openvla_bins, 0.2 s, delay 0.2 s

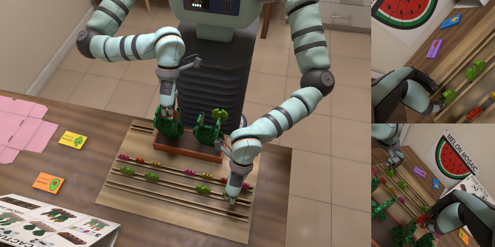R -41 -39 848, 8 46 88, -25 87 -43, 4, tips 12 30 104, 17 47 105, 3 48 106. L 140 211 870, 9 43 90, 25 -88 40, 21, tips 13 -22 104, 18 -56 105, 3 -56 105. Base. Camera 934, -6 -56 -83

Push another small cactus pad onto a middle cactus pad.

129 129 130 122 126 132 0 128 128 128 128 128 128 128 128 128 128 130 132 128 128 128 66 128 128 128 128 128 128 128 128 128 128 128 128
